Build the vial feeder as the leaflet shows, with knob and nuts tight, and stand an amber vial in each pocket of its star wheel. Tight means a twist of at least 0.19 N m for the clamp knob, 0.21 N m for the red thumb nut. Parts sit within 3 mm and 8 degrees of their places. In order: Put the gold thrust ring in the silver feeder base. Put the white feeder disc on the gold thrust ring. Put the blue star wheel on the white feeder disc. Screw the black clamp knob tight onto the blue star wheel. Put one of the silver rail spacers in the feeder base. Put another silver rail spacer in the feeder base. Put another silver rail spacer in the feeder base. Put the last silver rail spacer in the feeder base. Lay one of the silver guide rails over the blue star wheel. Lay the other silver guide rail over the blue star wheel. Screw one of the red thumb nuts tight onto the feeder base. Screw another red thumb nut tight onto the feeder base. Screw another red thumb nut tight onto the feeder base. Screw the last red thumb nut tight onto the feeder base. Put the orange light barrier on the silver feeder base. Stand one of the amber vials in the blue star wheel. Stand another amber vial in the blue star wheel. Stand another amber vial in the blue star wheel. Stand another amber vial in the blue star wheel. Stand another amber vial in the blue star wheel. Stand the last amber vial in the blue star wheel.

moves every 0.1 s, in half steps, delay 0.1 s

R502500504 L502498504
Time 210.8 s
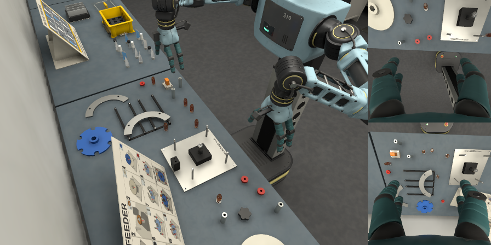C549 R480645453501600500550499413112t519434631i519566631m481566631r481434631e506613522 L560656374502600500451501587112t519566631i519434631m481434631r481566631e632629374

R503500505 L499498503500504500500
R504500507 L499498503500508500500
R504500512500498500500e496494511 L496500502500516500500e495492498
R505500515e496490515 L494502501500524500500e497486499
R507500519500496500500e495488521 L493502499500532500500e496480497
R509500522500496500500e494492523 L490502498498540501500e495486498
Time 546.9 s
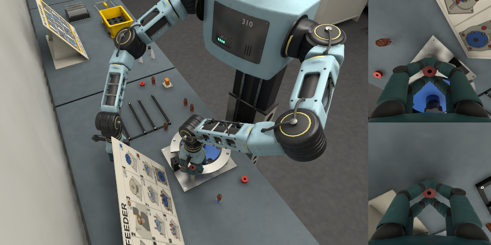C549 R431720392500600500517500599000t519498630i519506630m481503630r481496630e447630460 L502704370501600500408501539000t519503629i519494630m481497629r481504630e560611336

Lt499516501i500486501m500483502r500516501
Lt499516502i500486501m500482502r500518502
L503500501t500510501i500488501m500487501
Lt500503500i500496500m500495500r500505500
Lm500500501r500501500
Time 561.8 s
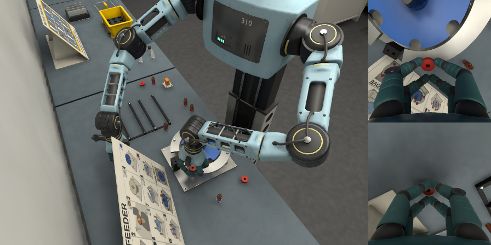C549 R431720393500600500517500599000t519498630i519506630m481503630r481495630e447630459 L502703368496600497585501447020t519514629i519478632m481493628r481506628e570625338

L509504491497638499500e490470489
L508502489497640499500e489470492
L504502489498638501500e489474492
L499500498500466500500t500498499i500520493m500505498r500495498
Li500518494r500494498
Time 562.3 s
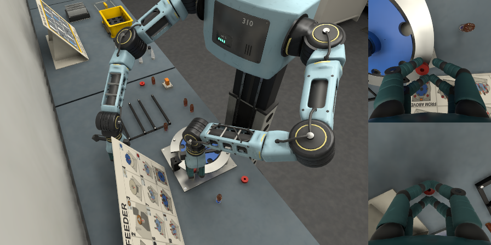C549 R432720392499600500517500599000t519498630i519506630m481503630r481495630e447630459 L503704366495600500517501401016t518512629i519480631m481493628r481506628e569620336

Lt500498499
Lt500498500
Lm500505499
Lr500493498
Lt500499500i500507497m500505498r500492497
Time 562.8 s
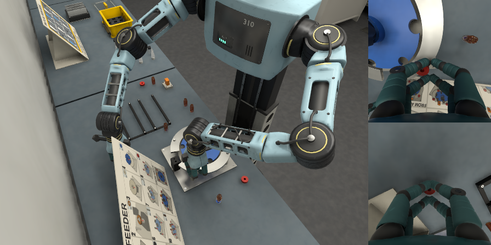C549 R432720392499600500517500599000t519498630i519506630m481503630r481495630e447630460 L504704367496600500540501408001t518510628i519492628m481495627r481507628e570622336

Lt500498500i500508497m500505498r500491497
hold
Lm500505498
Lt500499500i500508497m500506498r500490496
Li500509497
Lt500499500m500506498
L492498497t500498500r500489496
Lm500506498
Li500509496m500507497r500488495
Lt500498499i500510496
Lm500508497r500488495
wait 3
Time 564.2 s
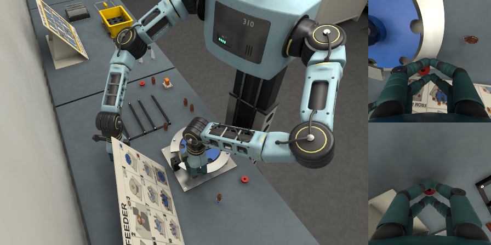C549 R432720392499600500517500599000t519498630i519506630m481503630r481495630e447630460 L504704367496600500540501408000t518507628i519493630m481496629r481508631e569622336

L492496497t500499500i500509496m500506497r500489495
L492494497t500506501i500500499m500497500r500498498
L492490497t500515503i500487501m500484502r500512500
L492484497t500518502i500481501m500478502r500518500
L491476500i500480501m500476503r500517501
L489470505i500482501m500476503
L487470509i500484500m500477502
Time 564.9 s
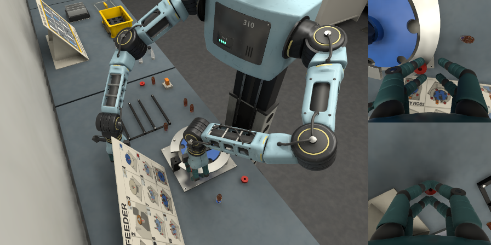C549 R432720391499600500517500599000t519498630i519506630m481503630r481495630e447630460 L504702366496600499540501408028t518524631i519480631m481482630r481523631e570621336

L491478505i500488499m500493500
L497486504i500499500m500502500
L503492501i500505500m500506500
hold
Lm500503500
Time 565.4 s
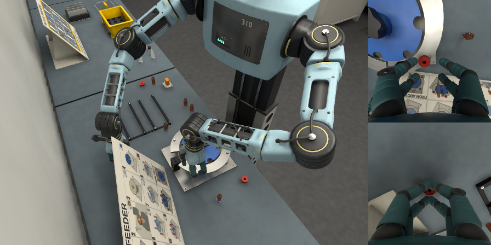C549 R431720392500600500517500599000t519498630i519506630m481503630r481495630e447630460 L502699367495600499540501408039t518526631i519471631m481472631r481526631e570620335

hold
hold
L503500501500494500500
L504500500500488500500
L504500503501480502500
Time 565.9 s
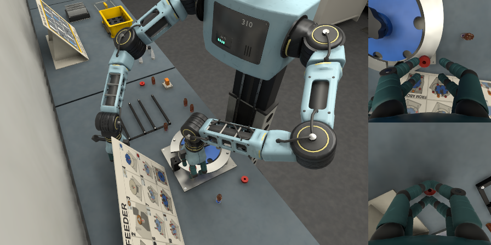C549 R431720392500600500517500599000t519498630i519506630m481503630r481495630e447630460 L502699367495600499542501409036t518526631i519473631m481474631r481526631e570620335

L502500504501472502500
L503500505502464499500
L503500505502456499500
L503500505502452499500
L502500504502452499500
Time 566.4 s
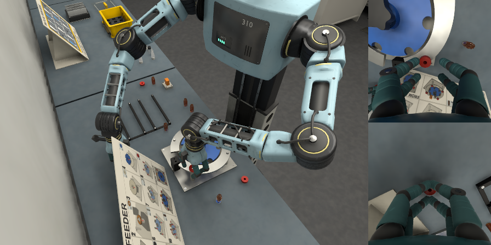C549 R431720392500600500517500599000t519498630i519506630m481503630r481495630e447630460 L503699367496600499560502420036t518526631i519473631m481474631r481526631e570621336

L502502504502452499500
L502502504500452500500
L500500504500452500500
L501500506500452500500
L501500506502452499500
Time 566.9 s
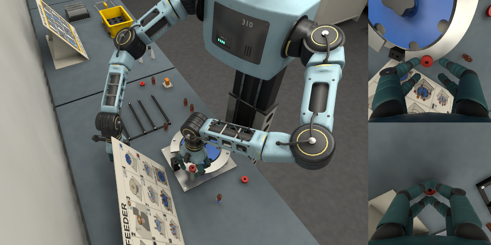C549 R431720392500600500517500599000t519498630i519506630m481503630r481495630e447630460 L503699368497600498583502444036t518526631i519473631m481474631r481526631e570623336

L503500505502450499500e499504503
L504498504500450500500
L504498504500452500500
L503500505500452500500
L503500505500452500500
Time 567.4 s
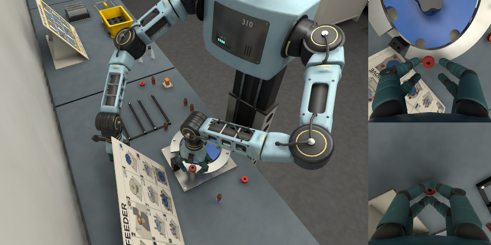C549 R431720392500600500517500599000t519498630i519506630m481503630r481495630e447630460 L503699369498600498597502475036t518526631i519473631m481474631r481526631e571625337

L503502505500452500500
L502500504500452500500
L502500504502452499500
L502498504502450499500
L500498504500450500500
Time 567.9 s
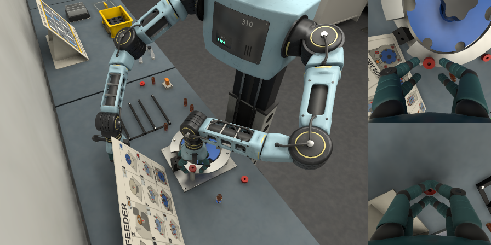C549 R431720392500600500517500599000t519498630i519506630m481503630r481495630e447630460 L503699370499600498600501504036t518526631i519473631m481474631r481526631e571627338

L502498504500452500500
L503500505500452500500
L502500504500452500500
L502500504500452500500
L502500504500452500500e499504503
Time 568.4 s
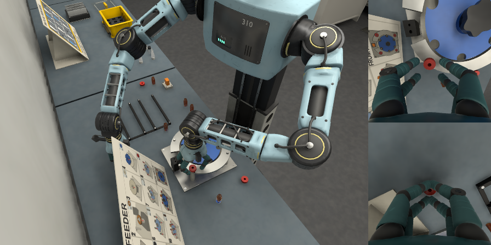C549 R431720392500600500517500599000t519498630i519506630m481503630r481495630e447630460 L502699370500600498592501540036t518526631i519473631m481474631r481526631e571629339

L502500504500452500500
L501500502500452500500
L501500502500452500500
L503500501500452500500
L504500503500452500500
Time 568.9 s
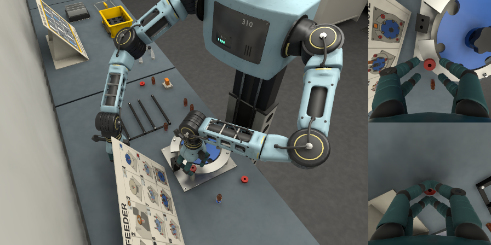C549 R431720392500600500517500599000t519498630i519506630m481503630r481495630e447630460 L502699371501600498574501568036t518526631i519473631m481474631r481526631e571631340

L504500503500450500500
L501500502498450501500
L501500502498452501500
L501502502498452501500
L502502504500452500500
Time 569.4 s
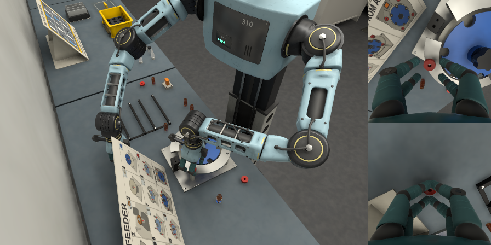C549 R431720392500600500517500599000t519498630i519506630m481503630r481495630e447630460 L502700371501600498547501588036t518526631i519473631m481474631r481526631e572633341

L502502504500452500500
L504500503500452500500
L503500501500452500500e502506504
L504500503500452500500e502506504
L504502503500450500500e502506504
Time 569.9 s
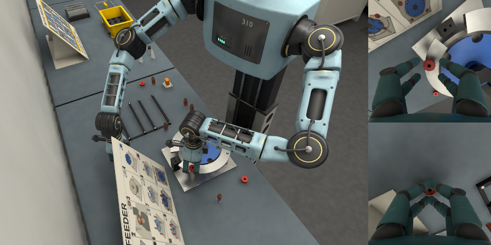C549 R431720392500600500517500599000t519498630i519506630m481503630r481495630e447630460 L502700371502600499516501599036t518526631i519473631m481474631r481526631e573636343

L501502502500450500500
L501502502498452501500
L502502499498452501500
L503502501498452501500
L504500498500452500500
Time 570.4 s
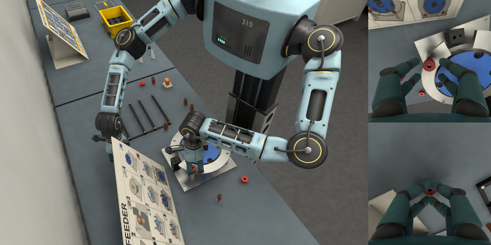C549 R431720392500600500517500599000t519498630i519506630m481503630r481495630e447630460 L502701371502600499483501599036t518526631i519473631m481474631r481526631e573637344

L504500500500452500500
L503500501500452500500
L504500503500454500500
L502500504500458500500
L502506504500464500500
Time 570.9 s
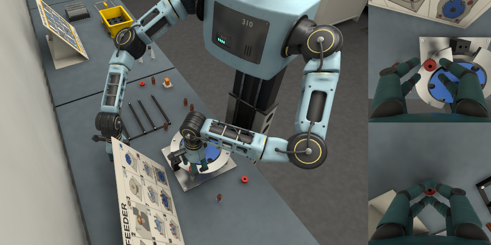C549 R431720392500600500517500599000t519498630i519506630m481503630r481495630e447630460 L502701370502600500452501588036t518526631i519473631m481474631r481526631e575640346

L501512502500470500500
L501516502498478501500
L501518502498486501500
L501512502498492501500
hold
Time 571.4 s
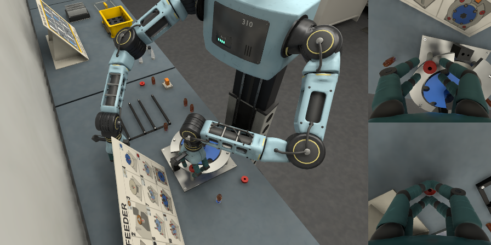C549 R431720392500600500517500599000t519498630i519506630m481503630r481495630e447630460 L502703370502600500438501578036t518526631i519473631m481474631r481526631e575642347

L503502501
hold
hold
Lt500496500i500504500m500505500r500495500
L500500500
Lt500496500i500504500r500495500
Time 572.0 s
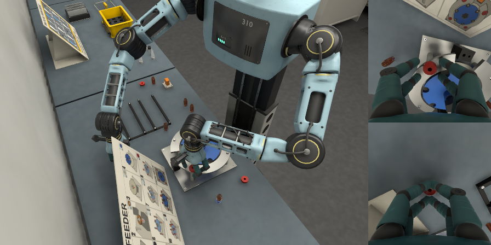C549 R431720392500600500517500599000t519498630i519506630m481503630r481495630e447630460 L502704370502600500437501577033t518524631i519475631m481476631r481524631e575642348

Lt500496500i500504500m500505500r500495500
Lt500496500i500504500m500505500r500495500
Lt500496500i500504500r500495500
Lt500496500i500504500m500505500r500495500
Lt500496500i500504500m500505500r500495500
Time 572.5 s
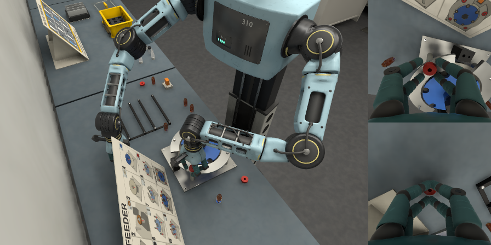C549 R431720392500600500517500599000t519498630i519506630m481503630r481495630e447630460 L502704370502600500437501577021t518518631i519480631m481482631r481517631e575642348

Lt500496500i500504500r500495500
Lt500496500i500504500m500505500r500495500
Lt500496500i500504500m500505500r500495500
Lt500496500i500504500r500495500
Lt500501500i500499500m500505500r500495500
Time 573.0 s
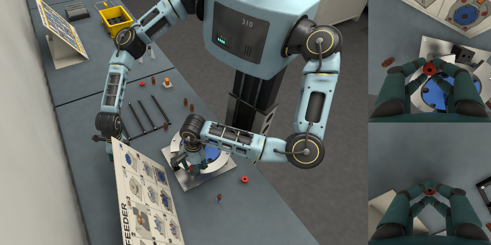C549 R431720392500600500517500599000t519498630i519506630m481503630r481495630e447630460 L502704370502600500437501577010t518513631i519486631m481489631r481510631e575642348

Lm500505500r500495500
Lr500496500
Lt500499500i500502500m500501499r500498499
Lt500495499i500507498m500505497r500493497
Lr500494497
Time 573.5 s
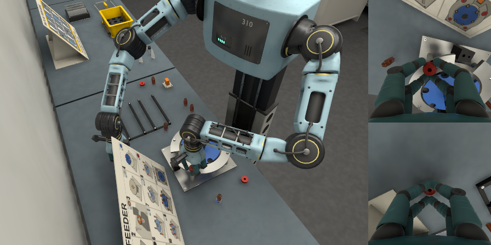C549 R431720392500600500517500599000t519498630i519506630m481503630r481495630e447630460 L502704370502600500437501577011t518513631i519486631m481492631r481507632e575642348

hold
Lt500496499i500505499m500506498r500493497
Lt500496498i500506498m500507497r500492496
Lt500495498i500506498m500508497r500491496
L503498501500520500500t500495498i500507497m500509496e496490493
L503498501500554500500e494482488
L503498501500586500500e493474481
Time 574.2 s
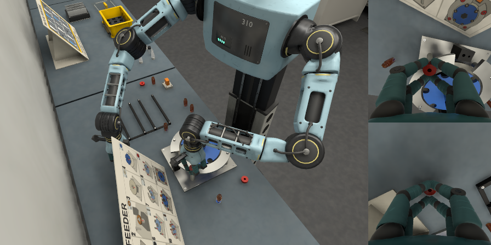C549 R431720392500600500517500599000t519498630i519506630m481503630r481495630e447630460 L502704370502600500440502580003t519510630i519490630m481494630r481506631e575642348

L504498503500606500500i500506498m500508497e490474480
L503498501500616500500t500496498i500507497m500509496r500489495e490472480
L503498501502618499500t500495498i500508497m500510495r500488494e491474482
L503498501502618499500t500494498i500510496m500512495r500487494e489474483
L504498503502618499500e490474485
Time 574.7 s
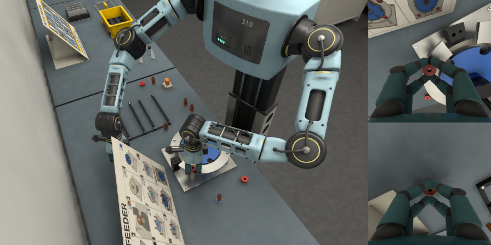C549 R431720392500600500517500599000t519498630i519506630m481503630r481495630e447630460 L502704371502600498508501600002t519508630i519490630m481494630r481506631e573637344

L504498503500620500500e490474485
L504498503500620500500i500510496m500512494r500486493e491474487
L504500503500620500500m500513494e491476487
L504500503500618500500t500496498e489476488
L504500503502618499500
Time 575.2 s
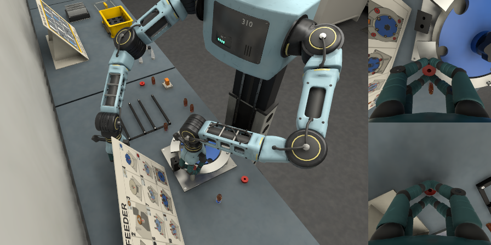C549 R431720392500600500517500599000t519498630i519506630m481503630r481495630e447630460 L502704371500600497578501563000t519506629i519490630m481494631r481505631e571632341

L504500503502618499500
L504498503502620499500
L504498503500620500500i500510496
L504498503500620500500
L504498503500620500500e487474491
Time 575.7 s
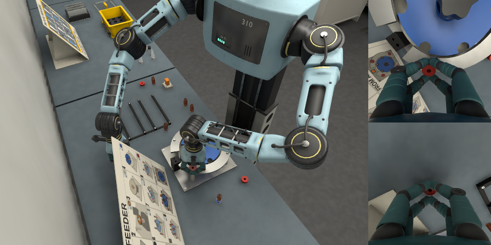C549 R431720392500600500517500599000t519498630i519506630m481503630r481495630e447630460 L503704371499600498599501488000t519505629i519491630m481494631r481505631e570628339

L504498503500618500500e485474492
L504498503500618500500e485474492
L504500503500618500500e486478494
L504500503500620500500e487478496
L504500503500620500500
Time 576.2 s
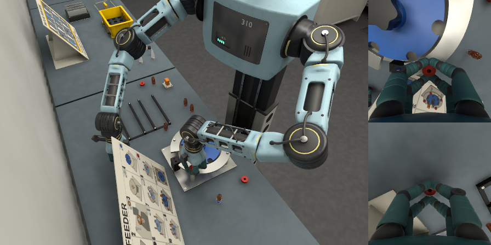C549 R431720392500600500517500599000t519498630i519506630m481503630r481495630e447630460 L503704370498600500560501420000t519505629i519492630m481494631r481505631e568623337

L504500504499620498500
L504500504499620498500
L504498503499620498500
L504498503500618500500
L505500502500618500500
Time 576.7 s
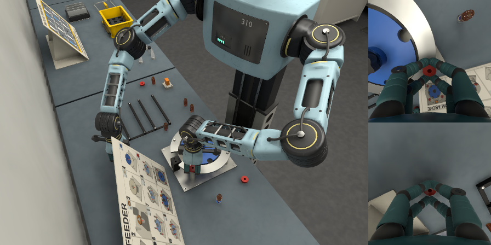C549 R431720392500600500517500599000t519498630i519506630m481503630r481495630e447630460 L503704370498600501491501400000t519506629i519493629m481495630r481506631e565619337

L505500502500618500500e486478498
L505498502500620500500
L505498502500620500500
L504498503500620500500
L504498503500618500500r500487494
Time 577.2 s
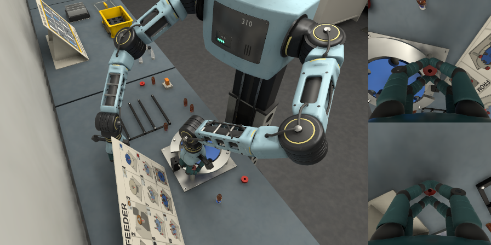C549 R431720392500600500517500599000t519498630i519506630m481503630r481495630e447630460 L502705370500600502417501444000t519506629i519493629m481498629r481504630e563615336

L503498501500618500500
L503498501500600500500
L503498501500566500500
hold
Lt499498500i500505498m500505498r500490496
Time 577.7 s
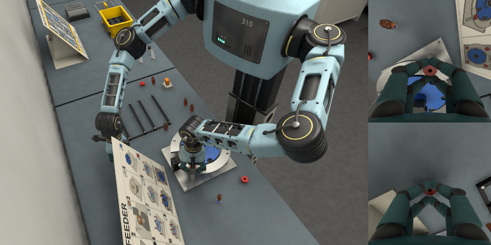C549 R431720392500600500517500599000t519498630i519506630m481503630r481495630e447630460 L502704370501600502400501507000t520506629i519493629m481498629r481505631e561613336

hold
Lm500506497r500490495
hold
Lt499499500i500504499m500504498r500493496
Lt499508501i500495500m500493500r500505499
Lt499517501i500485501m500481501r500517500
Lt499519501i500482501m500477501r500522500
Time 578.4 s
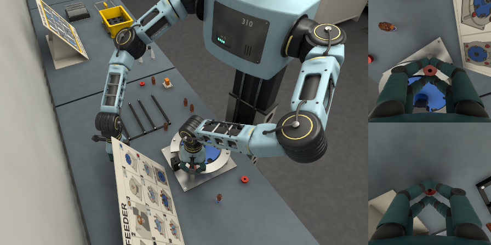C549 R431720392500600500517500599000t519498630i519506630m481503630r481495630e447630460 L502704370501600502400501510001t519509630i519491630m481496629r481506630e561613336

Lt500517501i500483501m500478501r500522500
Lt500507500i500491500m500489500r500512500
Lt500502500i500497500m500496500r500504500
hold
L501496502
L501492502
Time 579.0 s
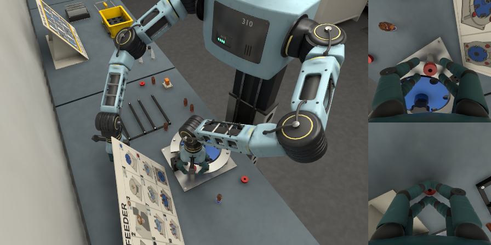C549 R431720392500600500517500599000t519498630i519506630m481503630r481495630e447630460 L502704370501600502400501510036t518527631i519474631m481473631r481527631e561613336

L501490502498494501500
L501492502498480501500e497494499
L501494502500458500500e500498500
L503498501500428500500e502504499
L502498499500406500500
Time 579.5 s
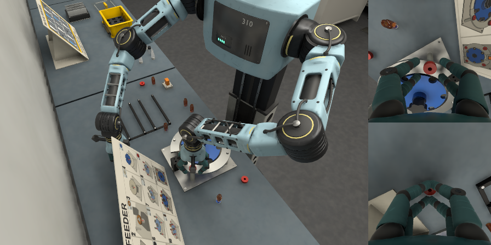C549 R431720392500600500517500599000t519498630i519506630m481503630r481495630e447630460 L502703370501600502400501504036t518526631i519474631m481474631r481526631e561612336

L503500501500394500500
L503498501500388500500
L503500501500388500500
L503500501500386500500
L504500503500386500500
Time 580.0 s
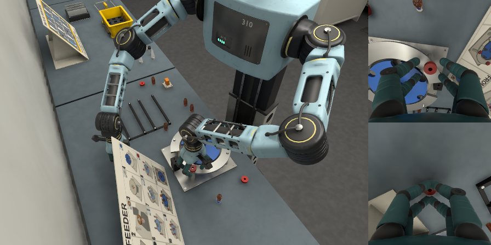C549 R431720392500600500517500599000t519498630i519506630m481503630r481495630e447630460 L502703370500600502422501437036t518526631i519474631m481474631r481526631e563615336

L503500501500386500500e508516503
L503500501500388500500e506514504
L502498499500388500500
L503498501500386500500
L501498502500386500500
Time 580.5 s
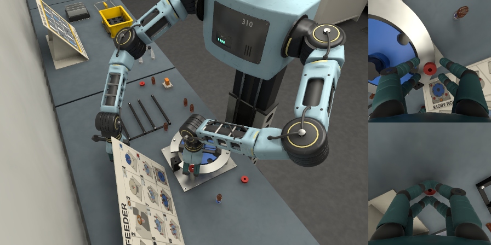C549 R431720392500600500517500599000t519498630i519506630m481503630r481495630e447630460 L503703370499600501487501401036t518526631i519474631m481474631r481526631e565618336

L501500502500386500500
L501500502500386500500
L503500501500386500500e507518505
L503500501500386500500e508516503
L503498501500388500500e507516505
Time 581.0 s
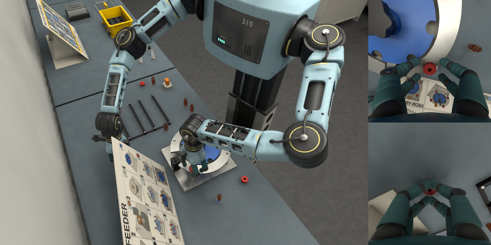C549 R431720392500600500517500599000t519498630i519506630m481503630r481495630e447630460 L503703371498600500561501420036t518526631i519474631m481474631r481526631e567623337

L503498501498388501500e507518505
L503498501498386501500
L503500501500386500500
L503500501500386500500
L503500501500386500500
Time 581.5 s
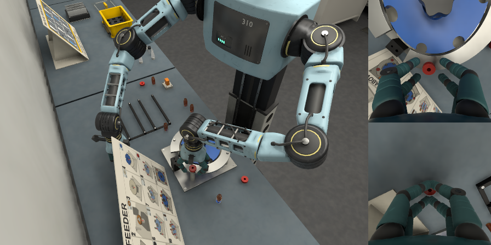C549 R431720392500600500517500599000t519498630i519506630m481503630r481495630e447630460 L503703371499600498599501485036t518526631i519474631m481474631r481526631e569626338

L501500502500386500500
L501500502498386501500e507520510
L502500504498388501500e507518510
L504500503498388501500e507518510
L501498502500388500500e508522512
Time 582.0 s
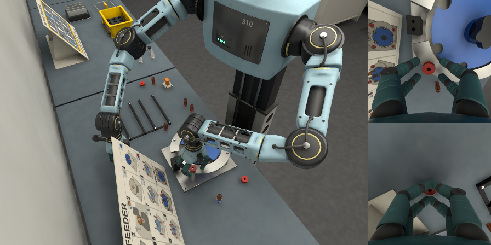C549 R431720392500600500517500599000t519498630i519506630m481503630r481495630e447630460 L502703371501600498581501559036t518526631i519474631m481474631r481526631e571631340

L503500501500386500500e508524512
L502498499500386500500e509524513
L503498501498386501500e509522513
L503498501498386501500e507522514
L501498502498386501500
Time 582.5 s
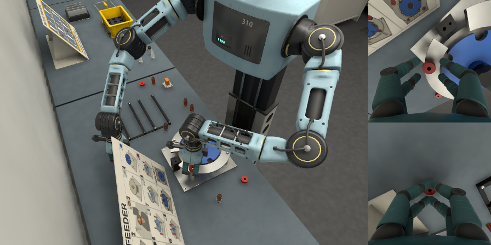C549 R431720392500600500517500599000t519498630i519506630m481503630r481495630e447630460 L502703371502600499517500599036t518526631i519474631m481474631r481526631e573635343

L501498502500386500500
L500500500500398500500
L502504499500418500500
L502508499498446501500
L503508501498470501500
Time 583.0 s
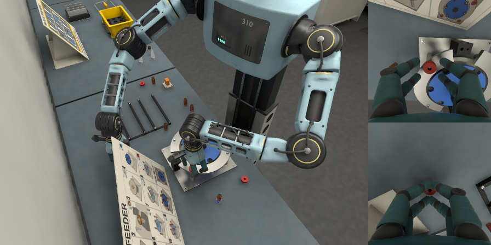C549 R431720392500600500517500599000t519498630i519506630m481503630r481495630e447630460 L502703370502600501448501585036t518526631i519474631m481474631r481526631e574640346

L501506502
hold
hold
hold
hold
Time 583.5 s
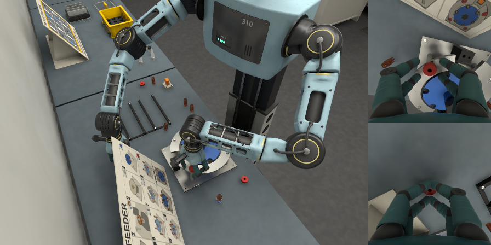C549 R431720392500600500517500599000t519498630i519506630m481503630r481495630e447630460 L502704370502600500437501577036t518526631i519474631m481474631r481526631e575641347

Lt500496500i500505500m500504500r500495500
L503498501
Lt500496500m500504500
Lt500496500i500504500m500504500r500495500
Lt500496500i500504500m500504500r500495500
Lt500496500i500504500m500504500
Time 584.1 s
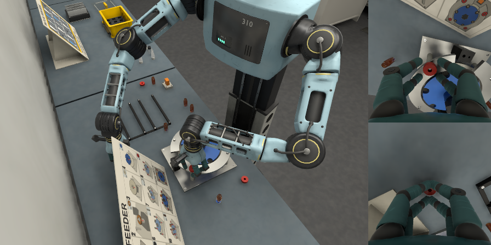C549 R431720392500600500517500599000t519498630i519506630m481503630r481495630e447630460 L502704370502600500437501578025t518521631i519480631m481478631r481521631e575641347

Lt500496500i500504500m500504500r500495500
Lt500496500i500504500m500504500r500496500
Lt500496500i500504500m500504500r500496500
Lt500496500i500504500m500504500r500496500
Lt500496500i500504500m500504500r500496500
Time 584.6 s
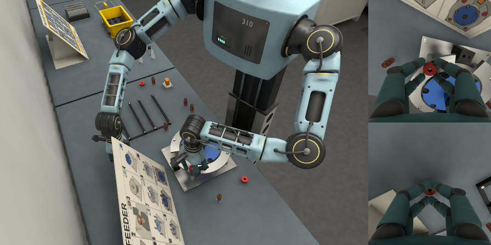C549 R431720392500600500517500599000t519498630i519506630m481503630r481495630e447630460 L502704370502600500437501578014t518515631i519485631m481484631r481514631e575641347

Lt500496500i500504500m500504500r500496500
Lt500496500i500499500m500499500r500496500
Lt500496500r500496500
Lt500495500r500496500
Lt500495500r500495500
Lt500494500
Lt500497498i500504499m500503499r500497498
